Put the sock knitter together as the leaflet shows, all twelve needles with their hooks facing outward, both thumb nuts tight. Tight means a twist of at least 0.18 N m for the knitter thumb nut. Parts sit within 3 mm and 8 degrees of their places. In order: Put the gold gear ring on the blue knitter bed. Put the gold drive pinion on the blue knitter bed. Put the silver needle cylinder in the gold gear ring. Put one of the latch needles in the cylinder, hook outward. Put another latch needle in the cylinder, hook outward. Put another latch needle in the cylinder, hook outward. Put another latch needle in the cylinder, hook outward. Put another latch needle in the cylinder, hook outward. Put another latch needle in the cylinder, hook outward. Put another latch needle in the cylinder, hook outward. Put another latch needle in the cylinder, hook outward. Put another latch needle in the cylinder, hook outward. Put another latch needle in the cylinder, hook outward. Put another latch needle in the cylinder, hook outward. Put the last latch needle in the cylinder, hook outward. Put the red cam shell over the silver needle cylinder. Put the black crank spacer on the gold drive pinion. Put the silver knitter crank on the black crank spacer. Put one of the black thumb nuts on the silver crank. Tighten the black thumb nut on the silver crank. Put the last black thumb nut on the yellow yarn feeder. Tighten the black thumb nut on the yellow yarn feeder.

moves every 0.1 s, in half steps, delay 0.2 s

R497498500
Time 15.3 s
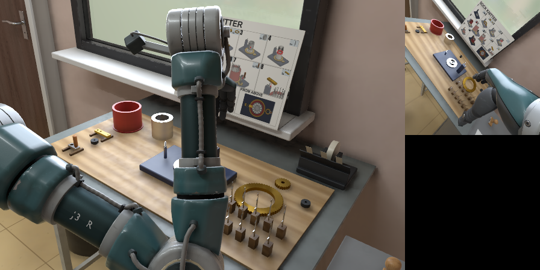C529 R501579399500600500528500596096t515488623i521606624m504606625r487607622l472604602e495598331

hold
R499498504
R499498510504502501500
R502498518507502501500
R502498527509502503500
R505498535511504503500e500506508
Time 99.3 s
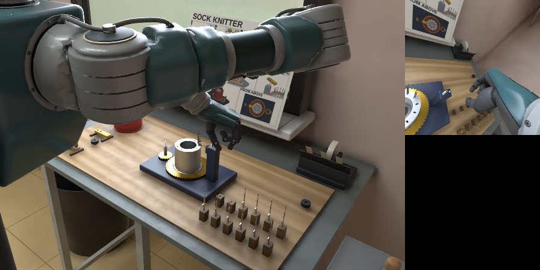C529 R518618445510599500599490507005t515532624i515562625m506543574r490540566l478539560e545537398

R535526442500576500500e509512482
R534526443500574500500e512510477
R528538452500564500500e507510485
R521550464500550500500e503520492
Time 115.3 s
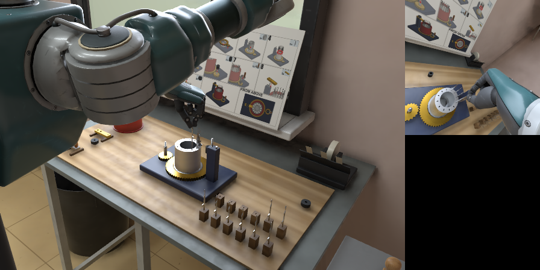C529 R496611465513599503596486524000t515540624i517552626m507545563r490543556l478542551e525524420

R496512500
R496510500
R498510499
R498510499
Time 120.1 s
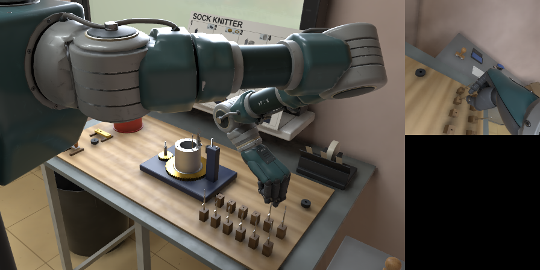C529 R544635416507600493571490430000t515537624i516556626m507544574r490540565l478539560e553541380

Rt500502499
Rt501506497i501492497m500500498r500501499l501500499
Rt501510495i502487495m500500497r500500497l501500497
Rt502513495i503486495
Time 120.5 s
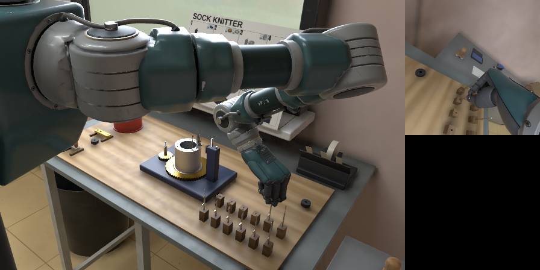C529 R544635416507600493571490430000t515539625i516553626m507544574r490540565l478539560e553541380

R496496500i502488495m500500497r500500497
R496476500m500500497r500500497l501500497
R496452500m500500497
R496430500m500500497r500500497
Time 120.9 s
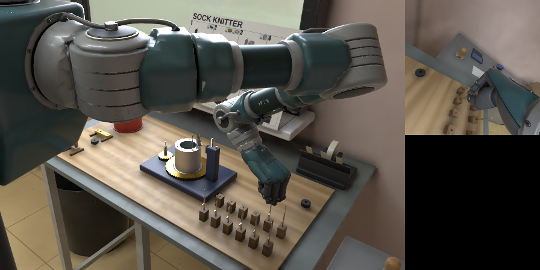C529 R544635416507600493571490430000t515540624i517551625m507544571r490540562l479539557e553541380

R490422505500498500500m500500497r500501497l500500498
R468420527498492499500
R444426550498484499500m500500497r500501498l500501498
R423436572498480499500
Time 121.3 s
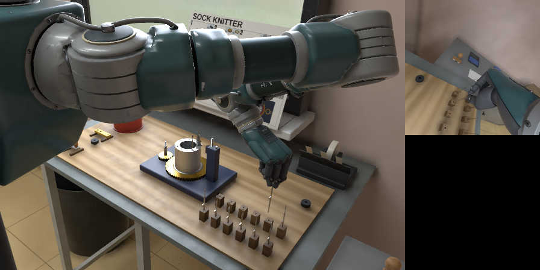C529 R543621416507600494572491431000t515540624i517551625m507544567r490540559l479539554e554535376

R412446582498476499500e462470590
R408452584498476499500m500501498r499501499l500501499e445454600
R407452583500476500500e436446597
R407452583500476500500e421436594
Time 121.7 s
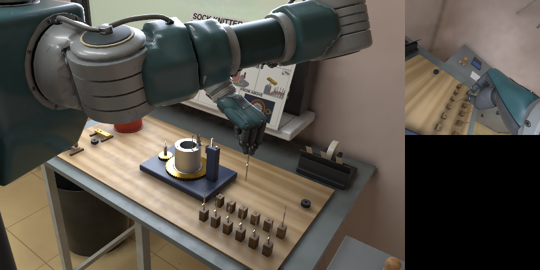C529 R527608431509599493581489443000t515540624i517551625m507544564r490541557l479540552e549529390

R405454582500474500500r500502499l500501499e417444585
R407454583498474499500e408444577
R411456580500476500500e413460565
R419466574500478500500e425478554
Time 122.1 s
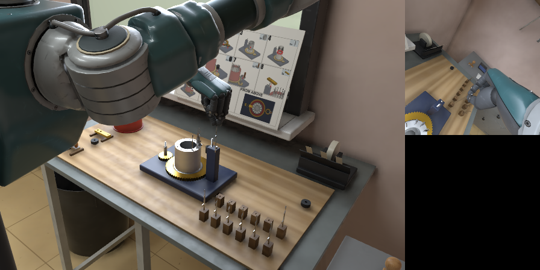C529 R509599449510599495590488458000t515540624i517551625m507545563r490542556l478542551e533517410

R431484560500482500500
R457510537500488500500
R481530514
R496538502
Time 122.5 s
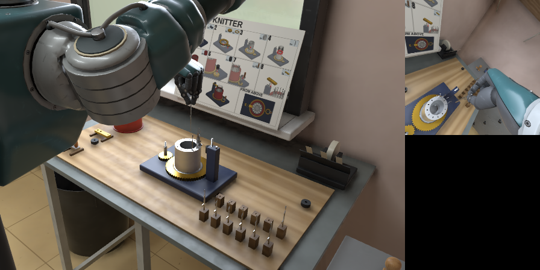C529 R493593463512599495595488471000t515540624i517551625m507545563r490543556l478542551e517511422

R498538499
R497536498
R497536498e505534508
R497536501e505536508
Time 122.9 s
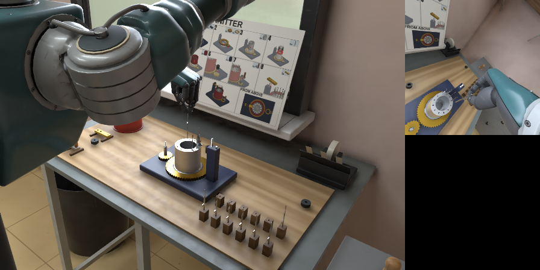C529 R493601464511599496595488472000t515540624i517551625m507545563r490543556l478542551e515516425

R497532501
R498520499
hold
hold
